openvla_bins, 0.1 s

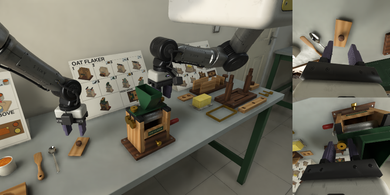R 59 -8 676, 1 89 45, -83 26 -50, 36. L -266 124 673, 0 89 45, 100 1 -3, 44. Base. Camera 1349, -1 -89 -45

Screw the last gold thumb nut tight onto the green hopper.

127 128 128 128 112 120 90 128 128 128 128 128 128 120 128 128 128
